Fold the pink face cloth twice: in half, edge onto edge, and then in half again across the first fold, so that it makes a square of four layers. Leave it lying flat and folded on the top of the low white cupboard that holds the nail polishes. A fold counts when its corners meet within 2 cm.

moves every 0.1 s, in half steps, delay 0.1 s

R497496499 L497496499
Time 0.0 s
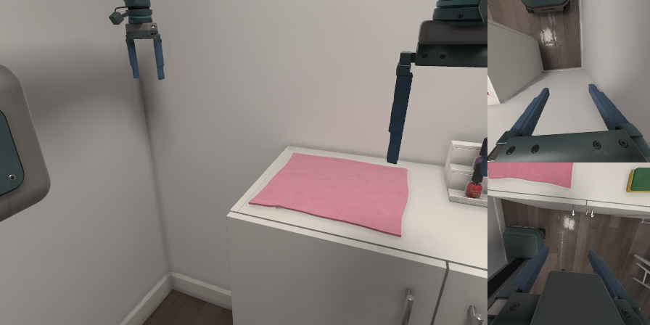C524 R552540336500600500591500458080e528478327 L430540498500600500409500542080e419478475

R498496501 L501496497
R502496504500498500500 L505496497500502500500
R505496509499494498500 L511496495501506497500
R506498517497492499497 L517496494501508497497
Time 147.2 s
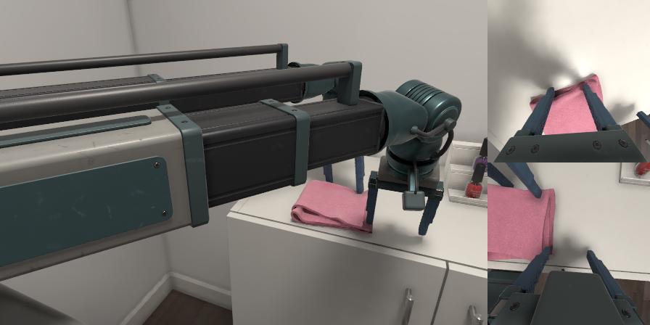C524 R566589376514594531591500458075e534530346 L554592415513599490579484441058e524530411

R495504503492500502500
R496502500493500504500
R497502499493500504500
R498502501493500504500
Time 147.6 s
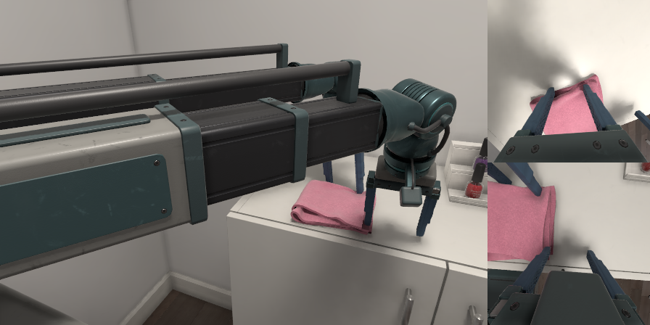C524 R565590377512596527591500458075e535530349 L554592415513599490579484441058e524530411

R500502500493500504500
R500502500493500504500
R498502501495500503500
R497500499494500501500
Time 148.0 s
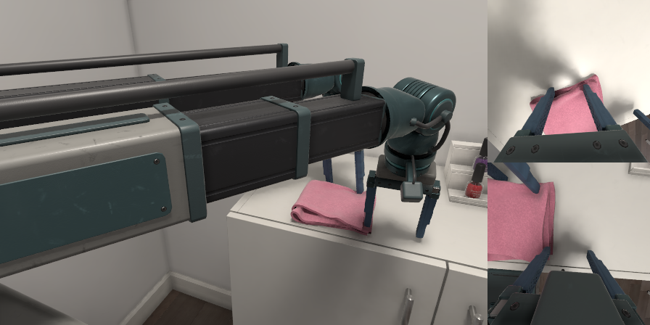C524 R565591377510597521591500458075e537530352 L554592415513599490579484441058e524530411

R497500499494500501500
R498500501496500502500
R500500500496500502500
R500500500496500502500
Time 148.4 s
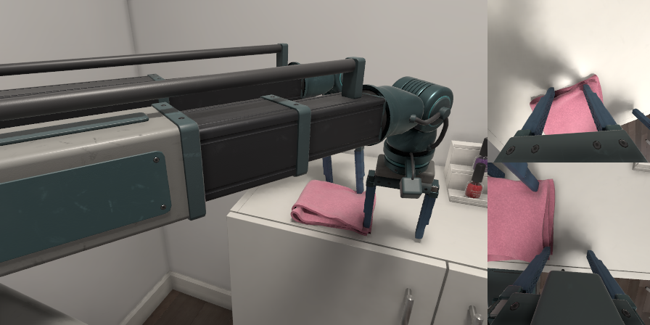C524 R565592377508598518591500458075e538530354 L554592415513599490579484441058e524530411

hold
hold
L504496498498494496504
L504496498498490496500
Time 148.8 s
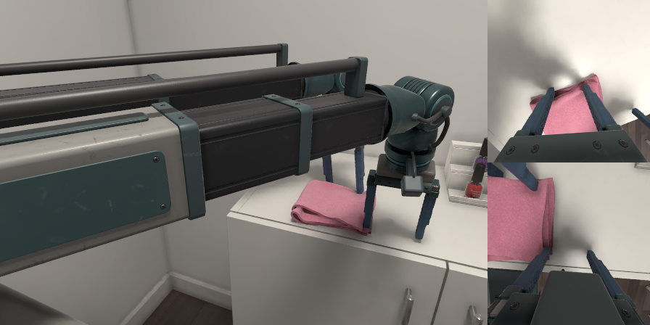C524 R565592377507598516591500458075e539530355 L554592415513599490579484441058e524530411

L504496500499490498500
L504496500499488498500
L504496500498488496500
L503496501498488496500
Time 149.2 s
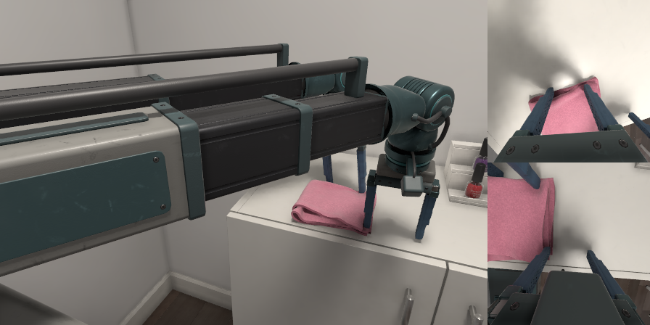C524 R565592377507598516591500458075e539530355 L555592415514599491583484447062e524530410

L503498501499488498500
L503498501499488498500
hold
L502496499
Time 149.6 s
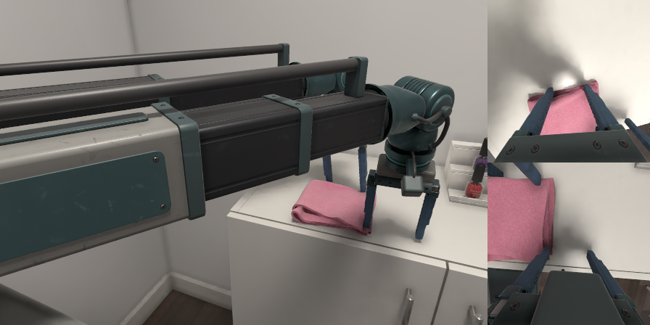C524 R565592377507598516591500458075e539530355 L556592416514599493587484454062e524530410

hold
hold
R497494499 L502492499
R497480499e498482501 L502478499e494482501
R500466500e499468503 L501464497e494468501
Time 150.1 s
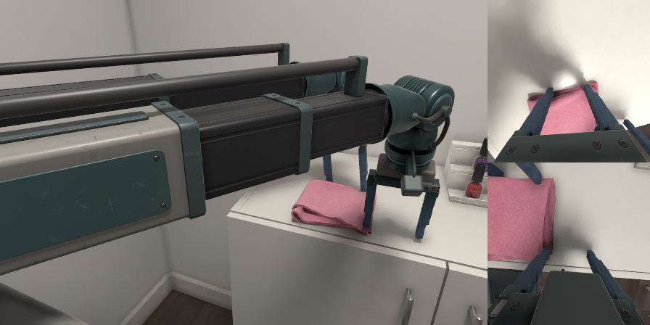C524 R565591377507598516591500458075e538530355 L556591416514599492588484455062e524530410

R497460499e501464502 L496458497e494464501
R497468499e499472503 L496468500e496472502
R497484499
hold
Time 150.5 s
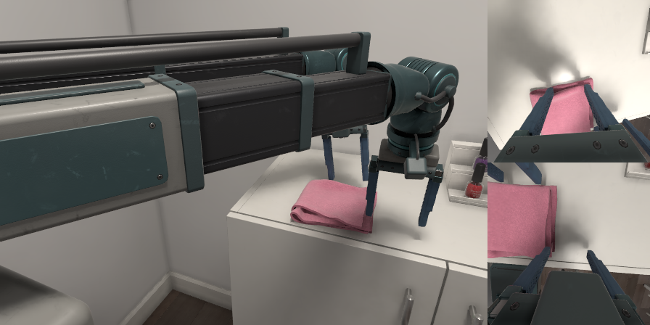C524 R565585377507598516591500458075e538523355 L556585416515599492588483455062e523523410

L499496498
hold
hold
R499496503497500499506 L497494499500502500490
R504496507496500500500 L497494499500506500500
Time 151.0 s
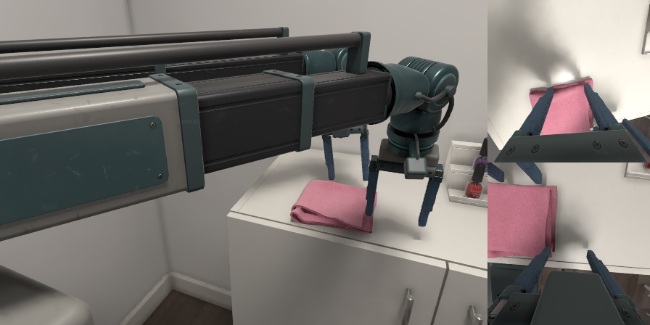C524 R565585377507598516591500458075e538523354 L556585416515598492588483455062e523523410

R506498512494500501500 L496496500500512500500
R510498515491500500500 L496496497500516500500
R513498520490500498500 L496496497501518502500
R515498524488500499500 L496496497501520502500
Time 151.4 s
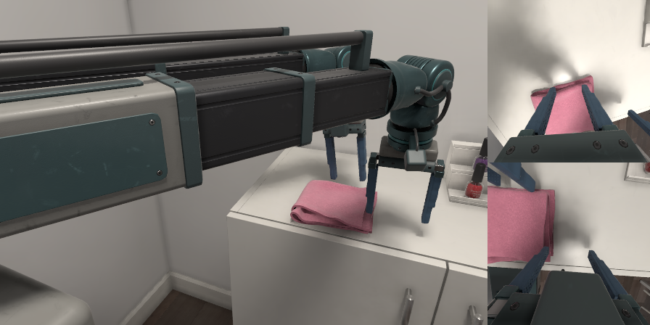C524 R567585380507599510591498458080e540523360 L556585416514599490583483447052e524523411

R516498523488500499500 L496496497502522499500
R516496523488502499500 L495496498502522499500
R514496522488502499500 L494496496501520502500
R512496519491500500500 L496496497501516502500
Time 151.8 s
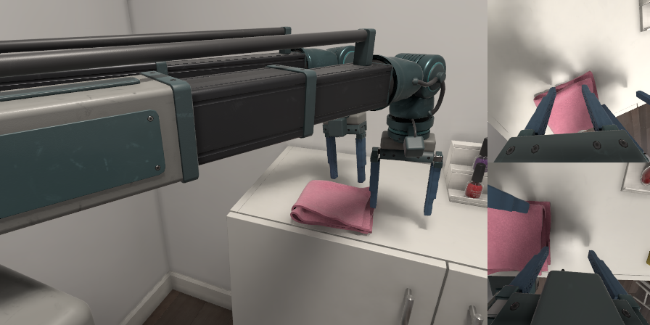C524 R571586386508600501590493458080e545523370 L555585415512599489573484434052e525523411

R507496514493500499500 L499496498500512500500
R505494509 L497496499500508500500
R500496504497500499500 L496496500500504500500
R499496498
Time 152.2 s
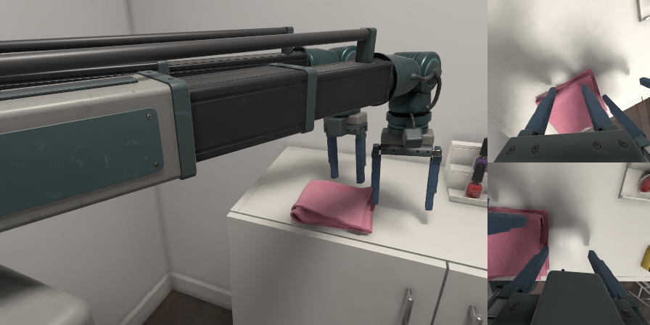C524 R573586388508600496590491458080e547523376 L555585415510599489568485428052e526523411

hold
hold
R497494499
hold
hold
L499494498
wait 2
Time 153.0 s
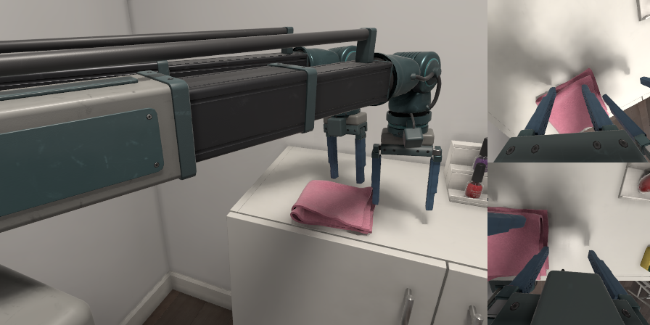C524 R573586388508600496590491458080e547523376 L555585415510599489567485428052e526523411

hold
R499496503
R499496507
R500496509
R499496507
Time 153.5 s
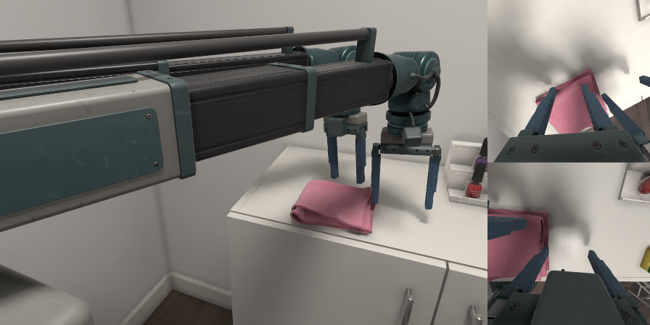C524 R573586389508600496590491458080e547523377 L555585415510599489567485428052e526523411

R498496505
hold
R497496499
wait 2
L497496499
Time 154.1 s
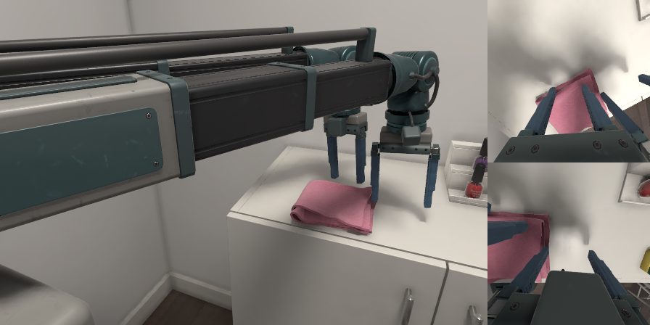C524 R574586390508600496590491458080e548523378 L555585415510599489567485428052e526523411

R497498499 L497498499
R497500499 L497500499
R497500499 L497500499
R497502499 L497502499
R497502499 L498502501
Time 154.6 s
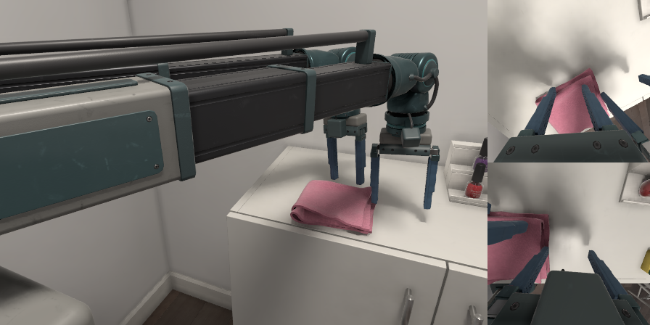C524 R573586390508600496590491458080e548524378 L555586415510599489567485428052e526524411

R500504500 L500504500
R500504500 L499504498
R497504499 L497504499
R497504499 L497504499
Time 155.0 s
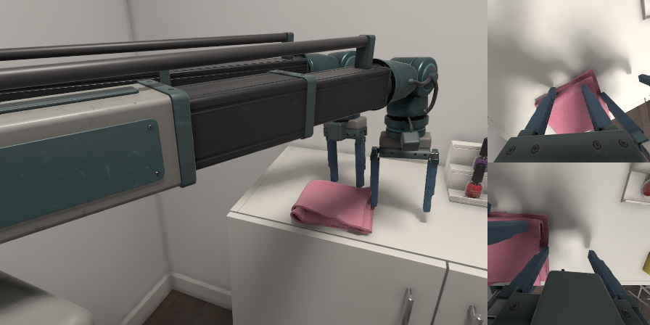C524 R574588390508600496590491458080e548526378 L555588415510599489567485428052e526526411

R497504499 L497504499
R497506499 L497506499
R497504499 L497504499
R497504499 L497504499
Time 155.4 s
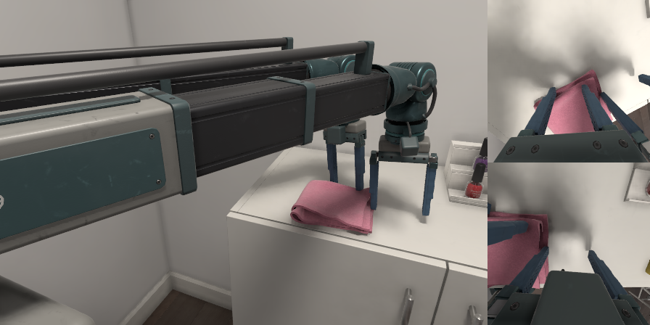C524 R574590390508600496590491458080e548528378 L555590415510599489567485428052e526528411

R499502498 L497502499
R499502498 L499502498
R497494499 L498494501
L498494501
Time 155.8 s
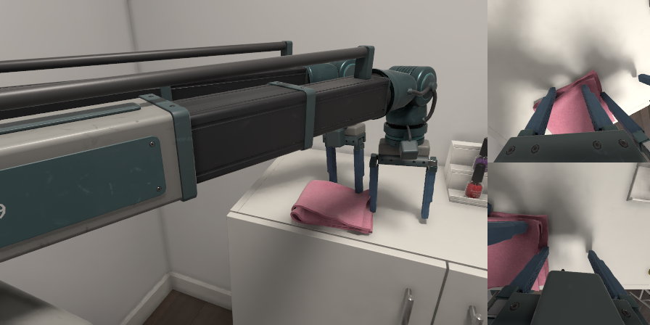C524 R573592390507600496590492458080e548529378 L555591415510599489567485428052e526529411

hold
hold
hold
R498496501501500502500
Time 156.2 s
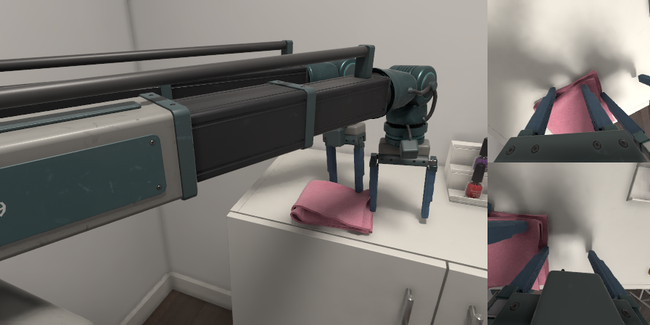C524 R573591390507600496590492458080e548529378 L555591415510599489567485428052e526529412

R500496500502500504500
R499496498505500504500 L499496498
R497496499505500504500
R499496498503500505500
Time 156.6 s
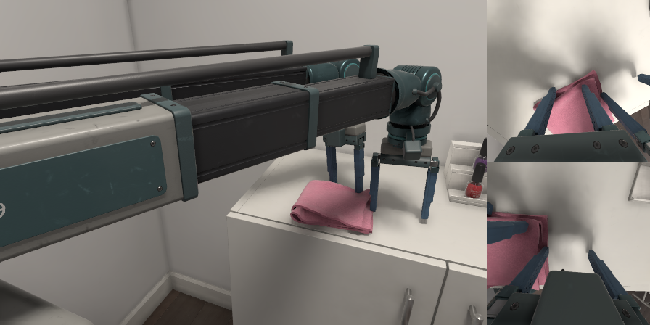C524 R573592390504600498590495458080e550529377 L555591415510599489567485428052e526529411

R500496500503500505500
hold
hold
hold
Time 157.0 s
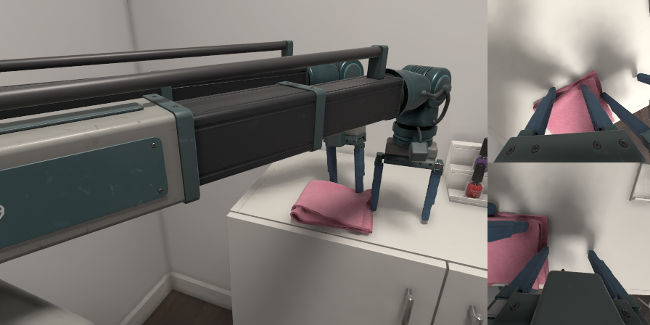C524 R574592390501600500591499458080e552529376 L555591415510599489567485428052e526529411

hold
hold
R496496500
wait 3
L497496499
R499498498 L497498499
R499500498 L497500499
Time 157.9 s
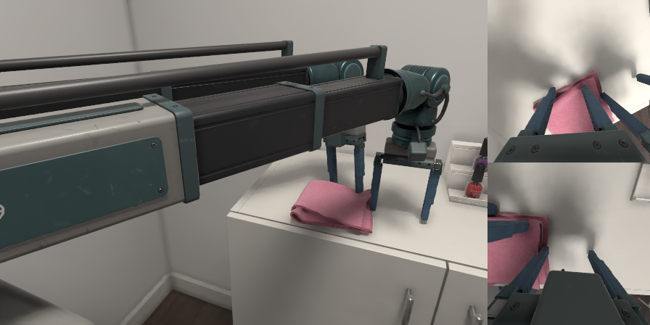C524 R573592391501600500591499458080e552529376 L555591415510599489567485428052e526529411

R497500499 L497500499
R497500499 L497500499
hold
hold
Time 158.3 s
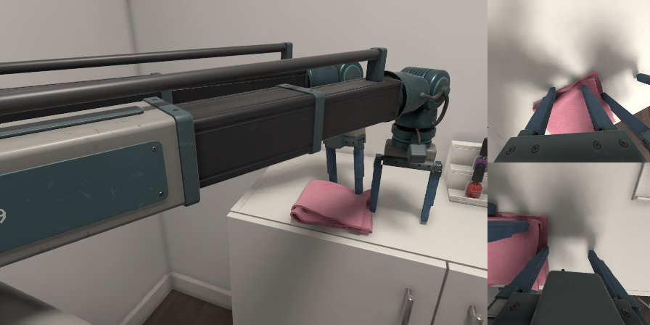C524 R573593390501600500591499458080e552530376 L555592415510599489567485428052e525530411

hold
L498496501500496500500
L501496502500492500500
L501496502500490500500
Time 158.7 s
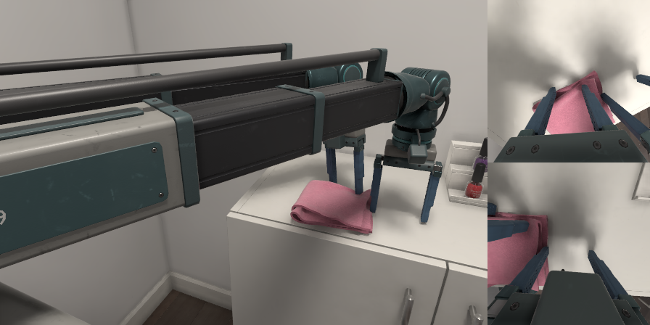C524 R573593390500600500591500458080e552530376 L555592415511599489569484429052e525530411

L501496502502490499500
L501496502502490499500
L501496502500490500500
L502496504500490500500
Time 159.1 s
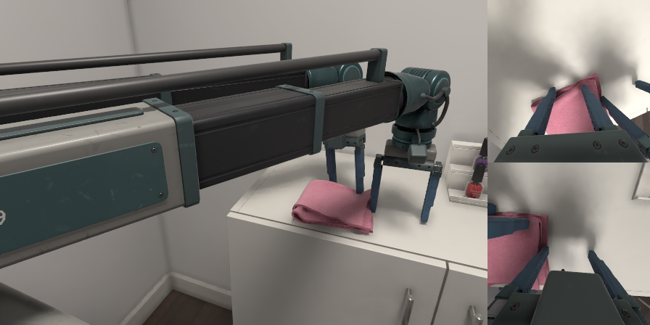C524 R573593390500600500591500458080e552530376 L556592415511599490574485434052e525530411

L502496504502488499500
L501496502502488499500
L501496502500490500500
hold
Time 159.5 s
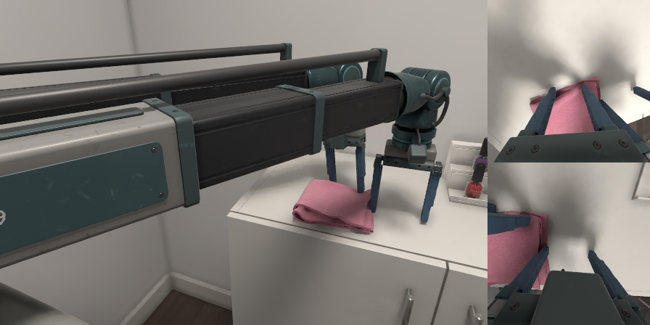C524 R573593390500600500591500457080e552530376 L556592416512599491579485441052e525530411

hold
hold
R497496499503498505500
R498496501504498512500
R502494499504500512500
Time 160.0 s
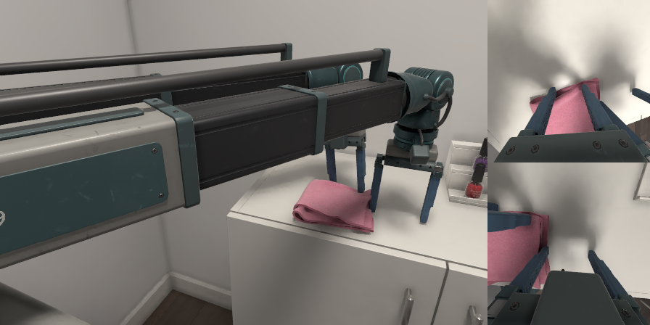C524 R573593391497600502591503458080e553530376 L556592416512599491580485442052e525530411

R502494499505500509500
R506494504503500505500
R511494512
R512496519
